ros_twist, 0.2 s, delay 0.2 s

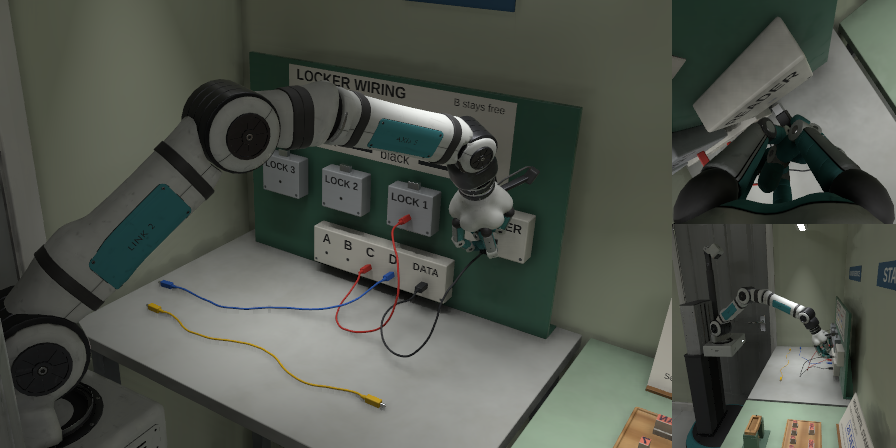R 790 -294 201, 50 -1 -86, -86 8 -50, 19, tips 0 20 121, -21 6 82, 13 9 143, -13 11 143, 11 14 100. Base. Camera -394 -711 788, 77 48 -41, 53 -85 1

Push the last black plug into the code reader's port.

twist: {linear: {x: 0.014, y: 0.003, z: 0.001}, angular: {x: 0.04, y: 0.06, z: -0.03}}
gripper: {position: 0.005}
thumb: {thumb_x: 0.000, thumb_y: 0.000, thumb_z: 0.000}
index: {index_x: 0.000, index_y: 0.000, index_z: 0.000}
middle: {middle_x: 0.000, middle_y: 0.000, middle_z: 0.000}
ring: {ring_x: 0.000, ring_y: 0.000, ring_z: 0.000}
little: {little_x: 0.000, little_y: 0.000, little_z: 0.000}
cmd_vel: {linear: {x: 0.000, y: 0.000}, angular: {z: 0.00}}
